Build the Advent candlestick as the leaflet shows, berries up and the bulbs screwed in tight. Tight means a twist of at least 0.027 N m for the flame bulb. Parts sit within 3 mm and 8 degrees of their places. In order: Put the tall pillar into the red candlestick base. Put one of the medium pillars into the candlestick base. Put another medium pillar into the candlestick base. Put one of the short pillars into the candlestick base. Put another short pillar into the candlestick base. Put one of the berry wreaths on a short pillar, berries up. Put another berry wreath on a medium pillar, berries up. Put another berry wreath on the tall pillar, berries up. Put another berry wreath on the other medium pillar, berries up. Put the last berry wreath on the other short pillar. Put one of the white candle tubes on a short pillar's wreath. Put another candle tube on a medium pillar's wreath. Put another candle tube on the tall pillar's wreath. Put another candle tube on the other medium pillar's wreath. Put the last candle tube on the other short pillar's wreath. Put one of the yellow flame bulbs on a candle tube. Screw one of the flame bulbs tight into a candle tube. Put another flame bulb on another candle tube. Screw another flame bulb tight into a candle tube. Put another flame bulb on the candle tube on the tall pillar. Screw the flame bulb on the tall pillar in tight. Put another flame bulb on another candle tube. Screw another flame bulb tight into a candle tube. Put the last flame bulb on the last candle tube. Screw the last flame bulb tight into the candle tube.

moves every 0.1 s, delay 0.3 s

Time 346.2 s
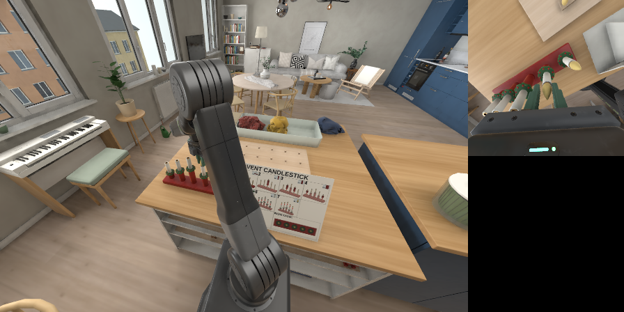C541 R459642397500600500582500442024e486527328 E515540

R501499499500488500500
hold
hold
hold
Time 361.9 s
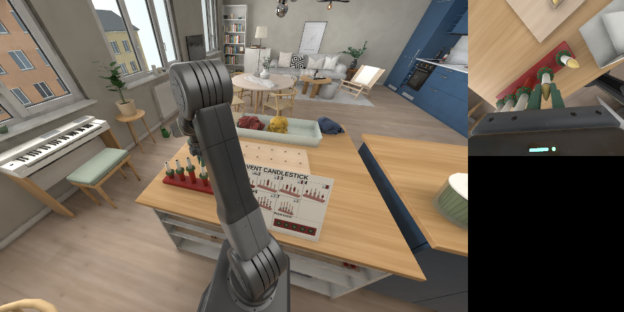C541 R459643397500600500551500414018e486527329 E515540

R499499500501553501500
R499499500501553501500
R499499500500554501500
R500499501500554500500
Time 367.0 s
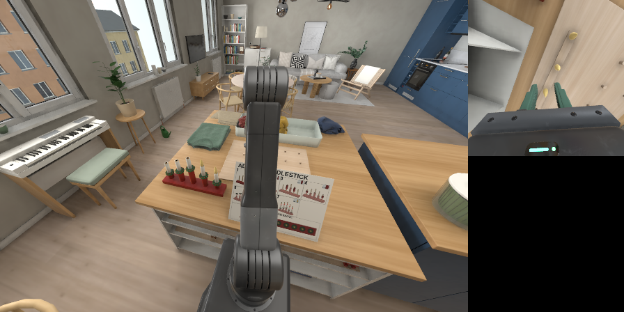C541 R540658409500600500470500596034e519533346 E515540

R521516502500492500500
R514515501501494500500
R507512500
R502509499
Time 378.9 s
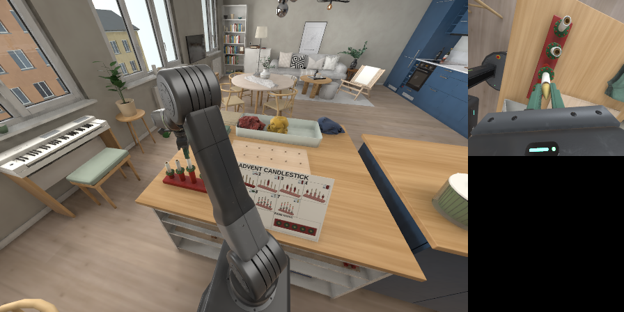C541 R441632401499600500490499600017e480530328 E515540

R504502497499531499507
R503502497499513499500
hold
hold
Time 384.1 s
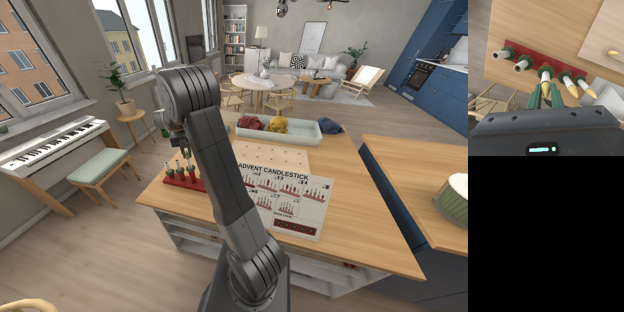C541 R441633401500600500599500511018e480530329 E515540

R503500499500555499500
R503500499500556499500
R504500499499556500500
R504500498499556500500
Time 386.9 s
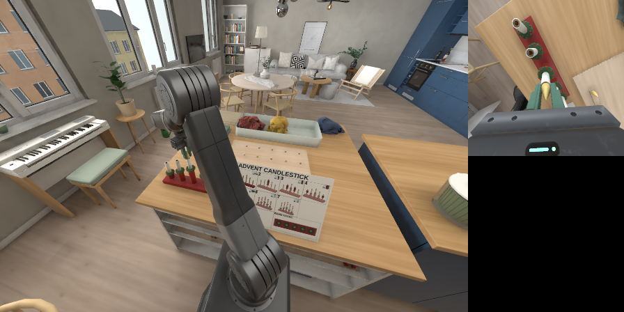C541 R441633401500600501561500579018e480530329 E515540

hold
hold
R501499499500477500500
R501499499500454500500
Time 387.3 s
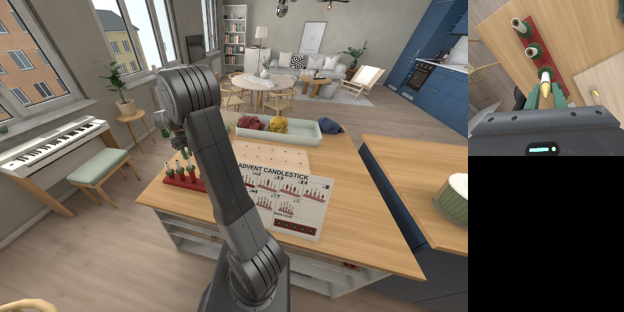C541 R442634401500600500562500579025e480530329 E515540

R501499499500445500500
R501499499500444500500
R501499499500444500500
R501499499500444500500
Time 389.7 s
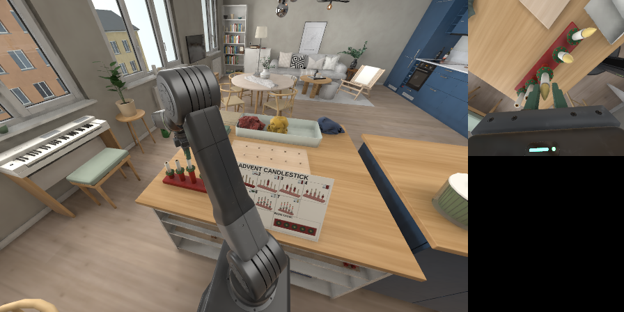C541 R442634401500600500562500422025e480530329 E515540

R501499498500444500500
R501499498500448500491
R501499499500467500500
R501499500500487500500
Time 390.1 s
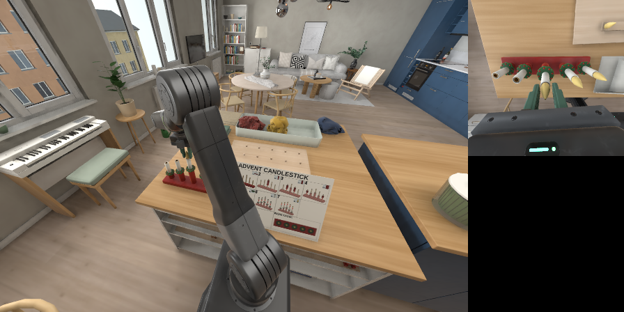C541 R441634401500600500600500493025e480530329 E515540

hold
hold
hold
hold
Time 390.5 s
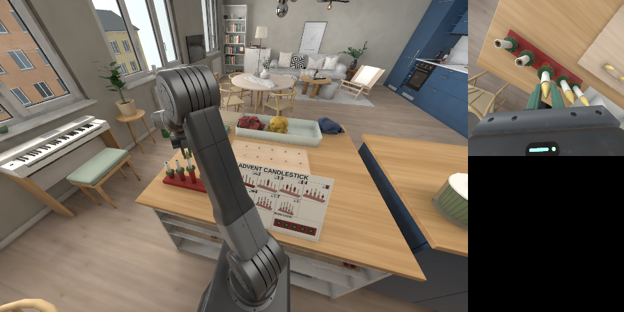C541 R442634401501600500590500543018e480530329 E515540

R501499499500523501500
R501499499500546501500
R501499499501555500500
R501499499500555499500
R502499499500556500500
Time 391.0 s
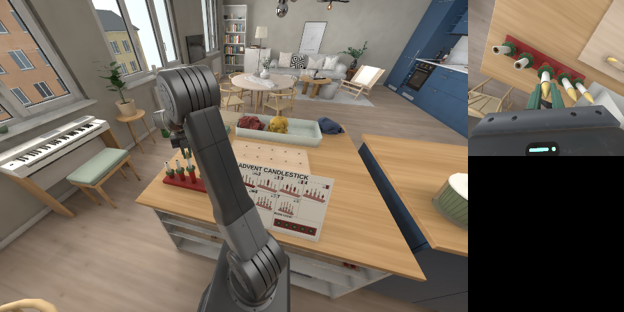C541 R441634401500600500598500521018e480530329 E515540

R502499500500556500500
R503499499500556499500
R503499499500556499497
R503499499500555500500
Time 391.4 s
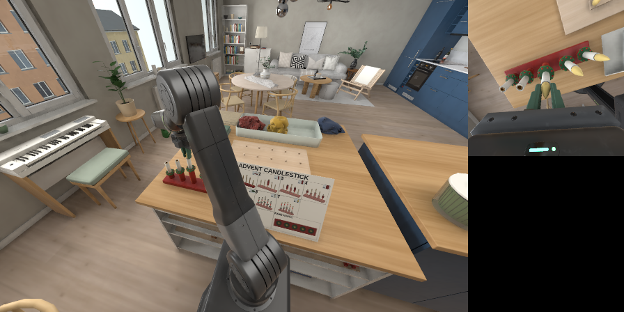C541 R441634401499600500582501442018e480530329 E515540

R503500498500555500500
R503500498499556499500
R503500498499556499500
R503500498499556499500
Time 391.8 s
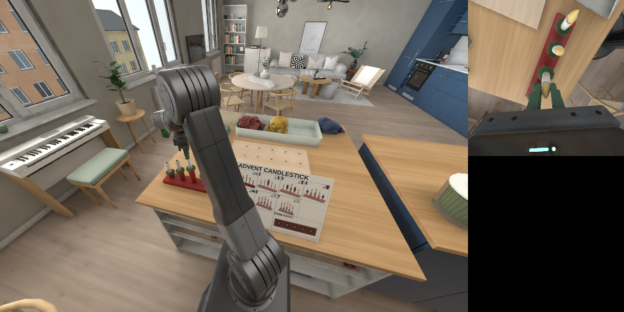C541 R441634401499600500513501401018e480530329 E515540

R503500498500555500500
R502500498500555500500
R502500497499556499500
R502500497499556499500
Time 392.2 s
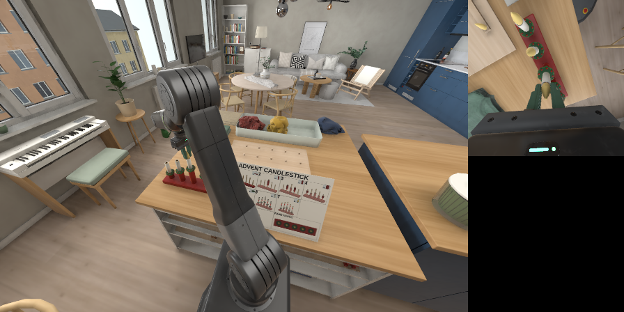C541 R441634401500600500435500424018e480530329 E515540

R502500497499555500500
R502500497500555500500
R502499497500556500500
R502499497499556500500
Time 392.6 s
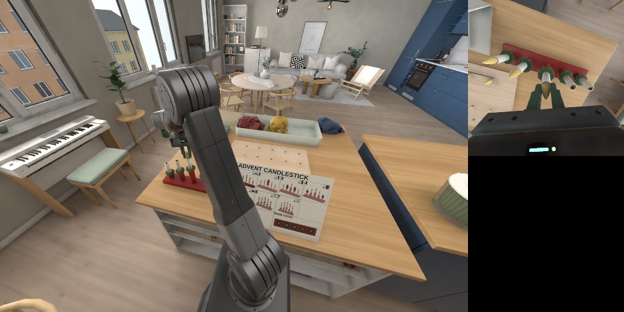C541 R441634401500600500400500496017e480530329 E515540

R502499497499556500500
R502499498500555500500
R502499498500555500500
R501499498499556500500
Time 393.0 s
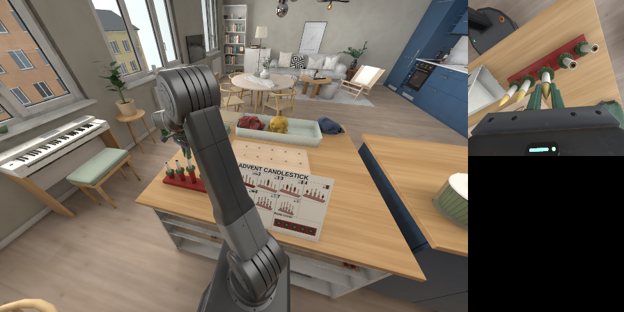C541 R442634401500600500430500571018e480530329 E515540

R501499498499556500500
R501499498500555499500
R501499498500552499507
R501499498500533500500
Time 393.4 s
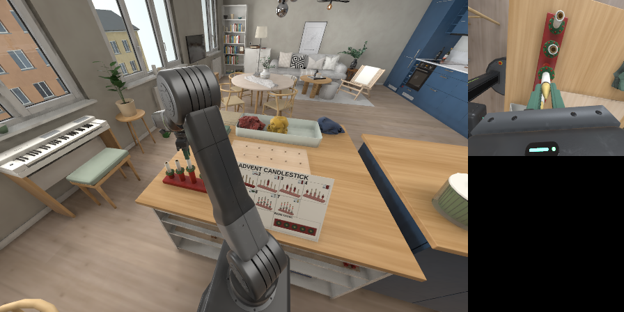C541 R441634401499600500505500600017e480530329 E515540

R502499498500513500500
hold
hold
hold
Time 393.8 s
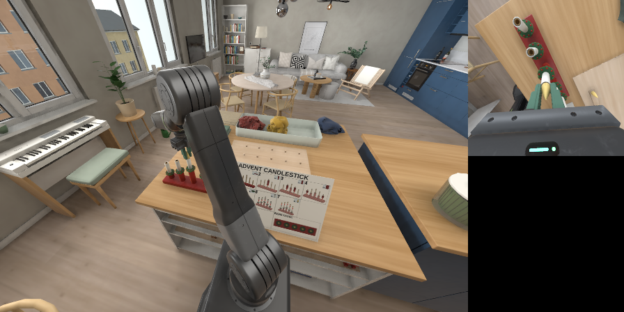C541 R442634401500600500561500579023e480530329 E515540

hold
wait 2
R500499499500477500500
R500499499500454500500
R500500499500445500500
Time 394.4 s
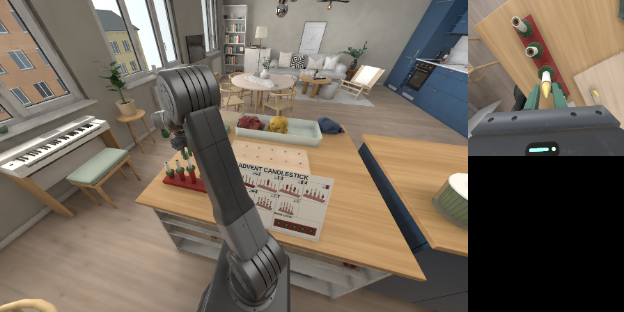C541 R442634400500600500561500579024e480530329 E515540

R501500499500445501500
R501499499500444500500
R502499499500444500500
R501499499500444500500
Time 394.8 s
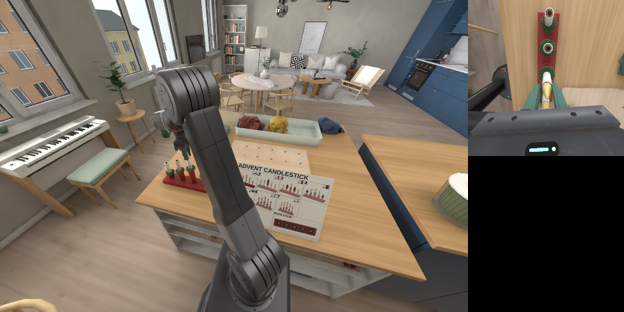C541 R441634400500600500492500600024e480530329 E515540

R501499499500445500500
R501499499500445500500
R501499499500444500500
R501499499500444500500
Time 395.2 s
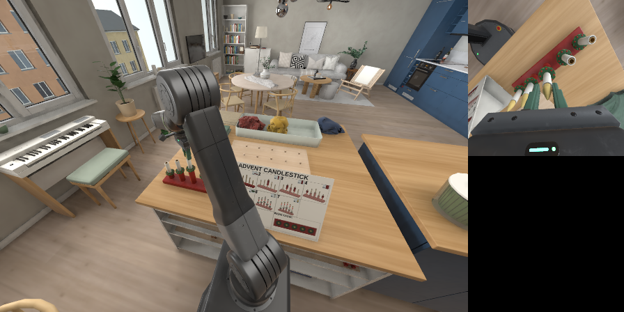C541 R442634400500600500427500569024e480530329 E515540

R501499499500445500500
R501499499500445500500
R501499499500444500500
R500500499500444500500
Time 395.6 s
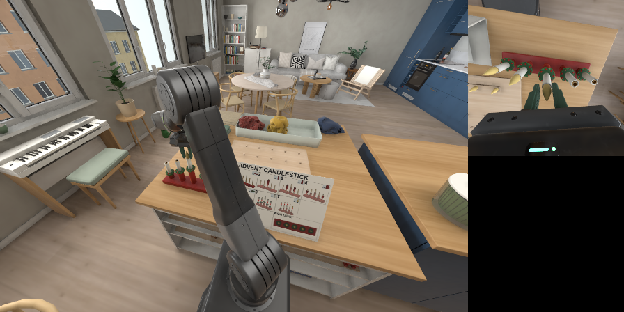C541 R442634401500600500400500493024e480530329 E515540

R500500499500445500500
R501499499500445500500
R501499499500444500500
R501499499500444500500
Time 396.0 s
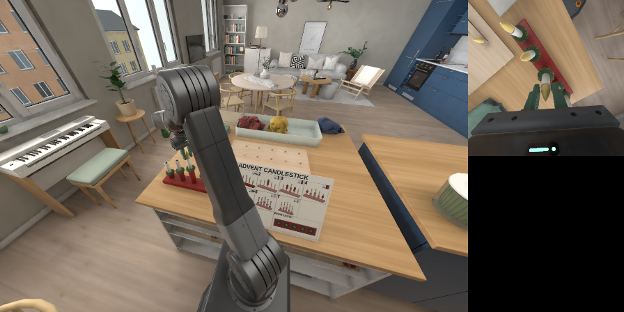C541 R442634401500600500438500422024e479530329 E515540

R501499499500444500500
R501499499500445500500
R501499499501445500500
R501500499501444500500
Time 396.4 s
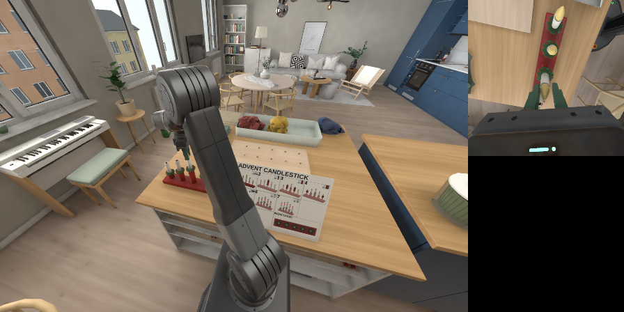C541 R442634401500600500516500401024e479530329 E515540

R501499499500444500500
R501499499500444500500
R501499499500445500500
R501499499500445500500
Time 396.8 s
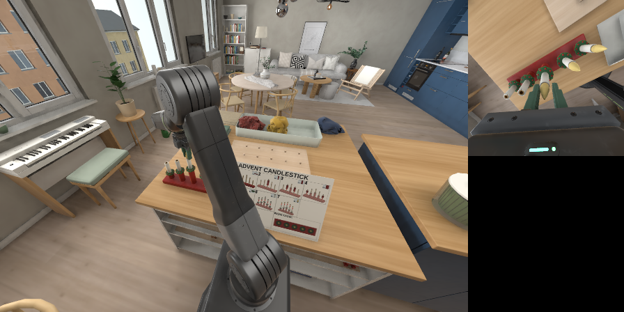C541 R442634401500600500584500445024e479530329 E515540

R501499499500448500491
R501499499500467500500
R500499499500487500500
hold
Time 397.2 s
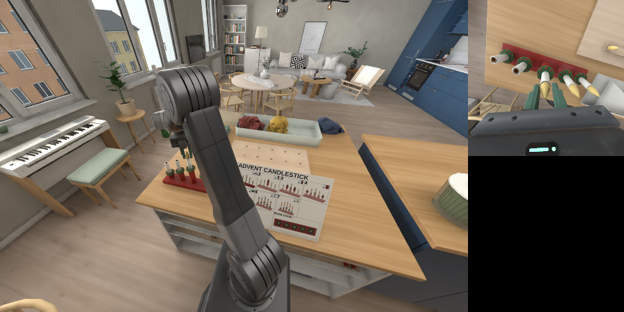C541 R442634401500600500595500532024e480530329 E515540

hold
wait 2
R501499499500523501500
R501500500500546501500
R501500500500555500500
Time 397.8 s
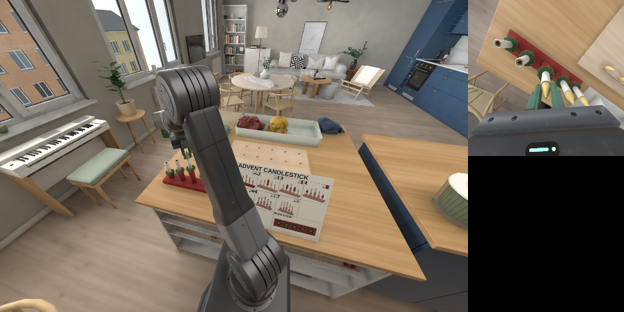C541 R441634401501600500590499543018e479530329 E515540

R501500500500556500500
R502500499500556500500
R502499499500555500500
R503499499500555499500
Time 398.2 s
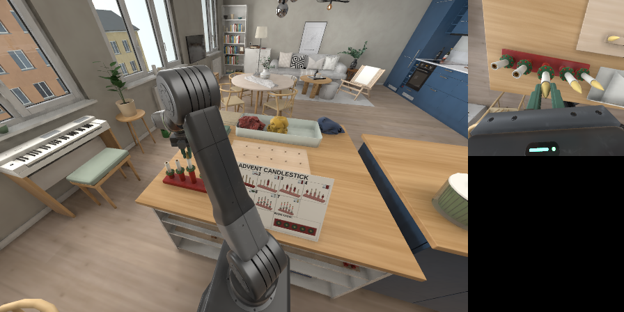C541 R441634401500600500598500480018e480530329 E515540

R503499499500556499500
R503499498500556500497
R503499498500556500500
R503499498500556499500
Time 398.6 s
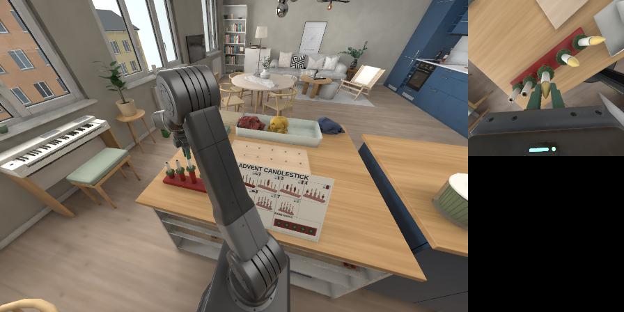C541 R441634401500600500561500420018e480530329 E515540

R502500498499555499500
R502500498499555500500
R502500498500556500500
R503500498500556499500
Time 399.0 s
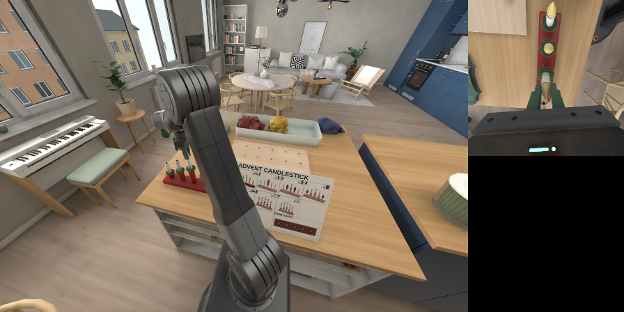C541 R441634401500600500482500402018e480530329 E515540

R503500498499556500500
R502500498499555500500
R502500498499555500500
R502499497500556499500
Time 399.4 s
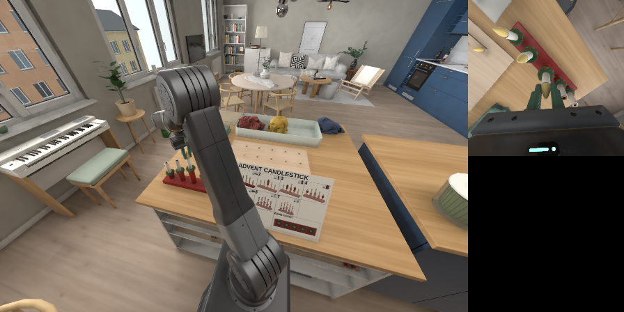C541 R442634401500600501415500447018e480530329 E515540

R502499497500556499500
R502499497500556500500
R502499498500556500500
R503499498499555500500
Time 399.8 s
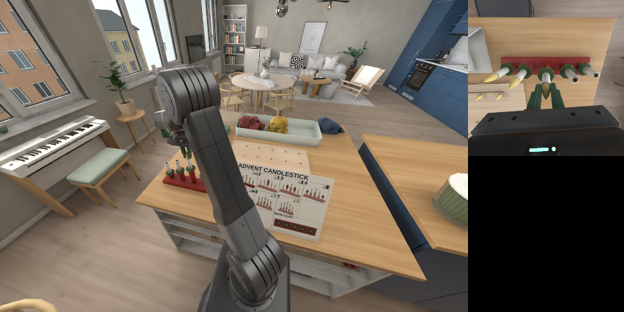C541 R442634401500600500404500527018e480530329 E515540

R503500498499555500507
R503500498500556500500
R502500498500556499500
R502500498500556499500
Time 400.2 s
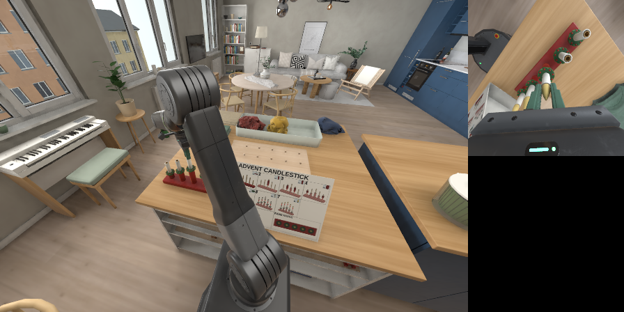C541 R442634401500600500454500589018e480530329 E515540

R501500498500552500516
R501499498500533500500
R500499499500513500500
hold
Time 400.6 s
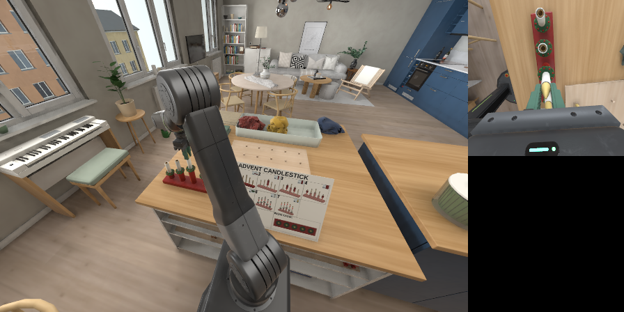C541 R442634401500600500535500594018e480530329 E515540

hold
hold
R501492499
R501484499
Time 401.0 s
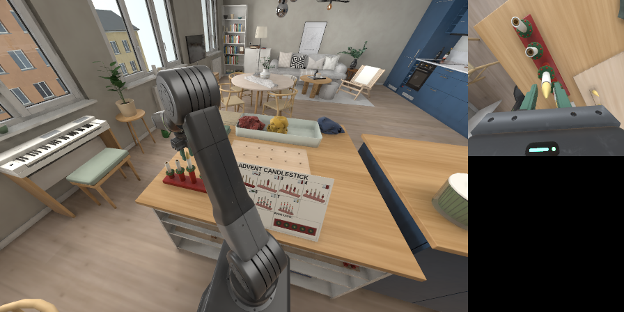C541 R442634401500600500561500579034e479530329 E515540

R502472499500499500500
R505465499500497500500
R513469500500491500500
R520480502500485500500
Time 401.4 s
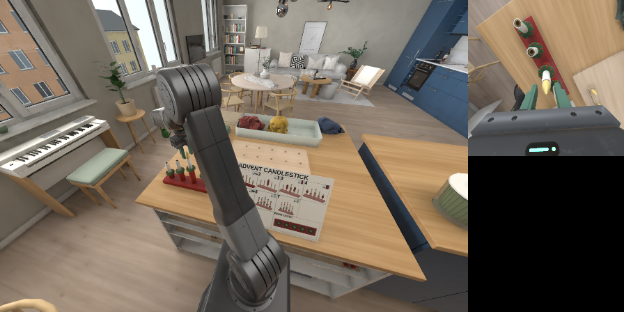C541 R442630401500600500561500579034e480529328 E515540

R524493504500482500500
R525502504500481500500
R525508504500481500500
R525511503500481500500
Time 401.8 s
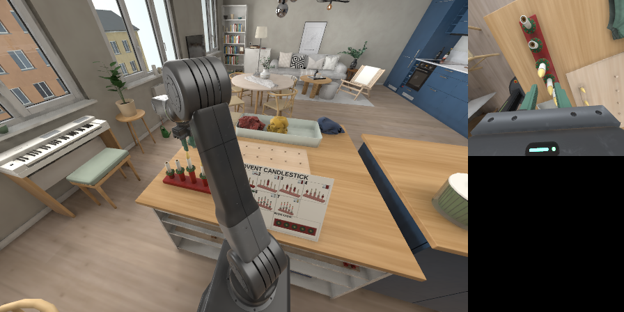C541 R447619402500600500547500588034e485526325 E515540

R525512503500482500500
R525512504500482500500
R525512503500481500500
R525512503500481500500
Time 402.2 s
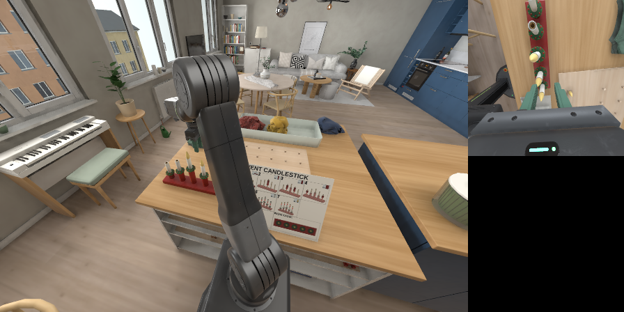C541 R459624404500600500517500598034e490525326 E515540

R525512503500481500500
R525512503500482500500
R525512503500482500500
R526511504501481500500
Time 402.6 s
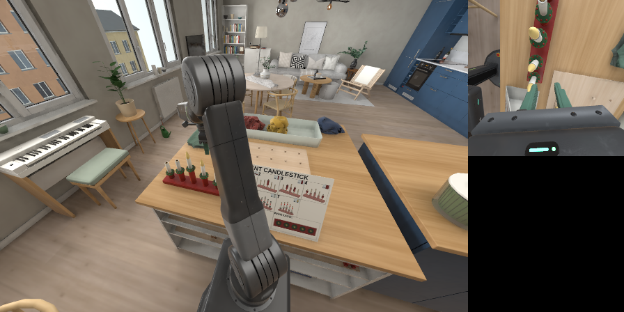C541 R468628406500600500493500600034e492525328 E515540

R527512504501481500500
R526512503500481500500
R525511503500482499500
R525511503500482499500
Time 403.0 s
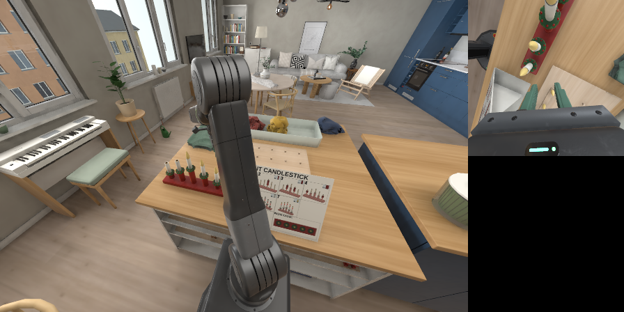C541 R479634408500600500465500594034e495526331 E515540

R525511503500481500500
R525511503500481500500
R526511503501482500500
R526511503500482500500
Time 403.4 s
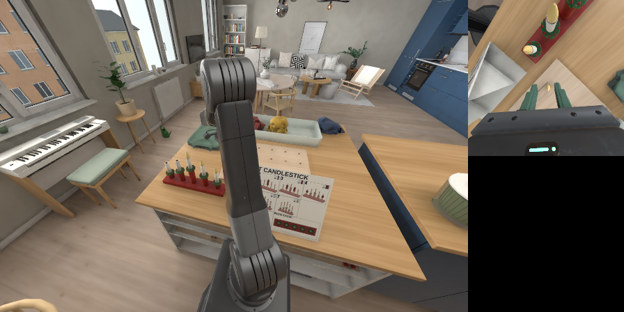C541 R490639410500600500441500580034e498527334 E515540

R525511502500481500500
R524511502500481500500
R524511502500481500500
R524512503501482500500
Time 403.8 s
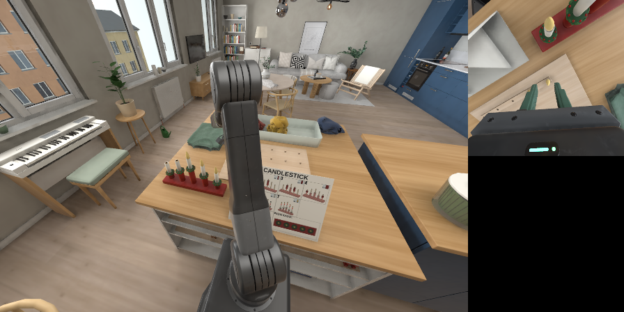C541 R500644412500600500421500561034e502529338 E515540

R524515503501482500500
R524516503500481499500
R525518504500481499500
R525521503500482500500
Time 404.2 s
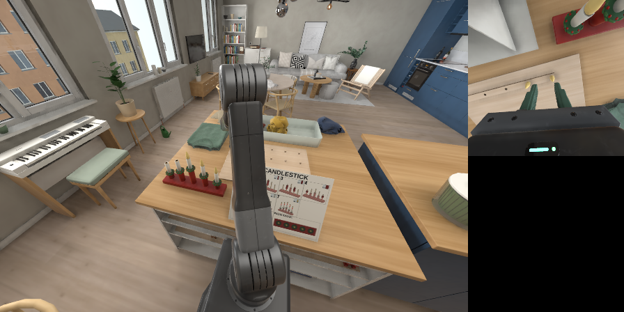C541 R511650414499600500407500536034e506531343 E515540

R524522503500482500500
R523521503500482500500
R521519502501484500500
R518517501501487500500
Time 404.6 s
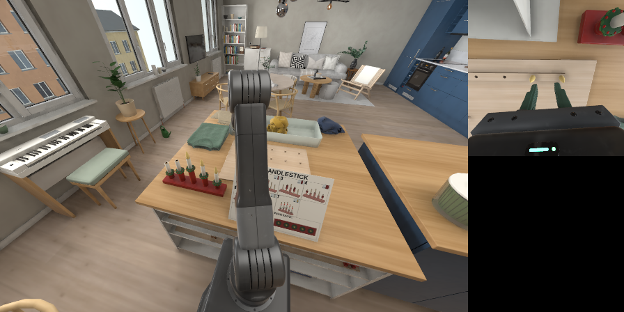C541 R521659416500600499400500509034e510535349 E515540

R514514501500489500500
R511511502500491500500
R507509501
R503507500501498499500
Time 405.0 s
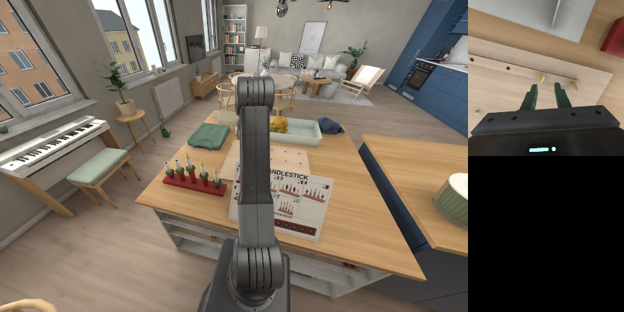C541 R529667417500600500401500487034e515540355 E515540

R500504500
R499502499500500500500
hold
hold
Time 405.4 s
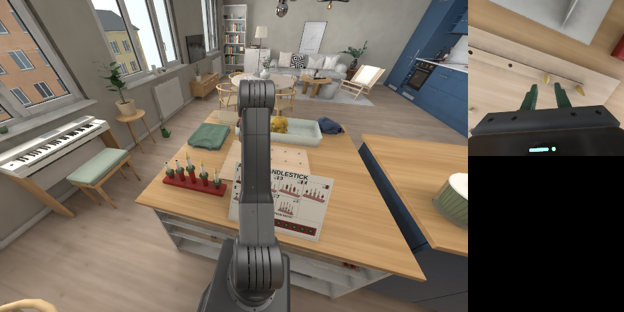C541 R532671418500600500402500480034e516543358 E515540

hold
R501506499
R502514498
R502523498
R501526498
